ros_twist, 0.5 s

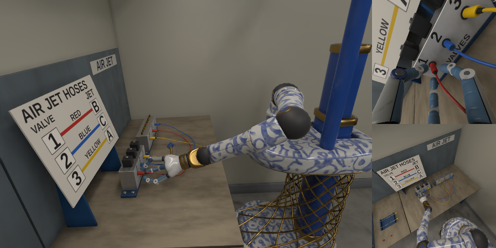R 658 203 66, 97 2 -26, -26 -1 -97, 27, tips 0 -22 147, 19 11 147, -19 11 146. Base. Camera 448 884 572, 5 -91 -41, -100 -3 -6

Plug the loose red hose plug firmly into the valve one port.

twist: {linear: {x: -0.042, y: -0.001, z: 0.048}, angular: {x: 0.00, y: 0.00, z: 0.00}}
gripper: {position: 0.040}
thumb: {thumb_x: 0.000, thumb_y: -0.014, thumb_z: 0.000}
index: {index_x: 0.010, index_y: 0.005, index_z: 0.001}
middle: {middle_x: -0.010, middle_y: 0.006, middle_z: 0.000}
cmd_vel: {linear: {x: 0.000, y: 0.000}, angular: {z: 0.000}}
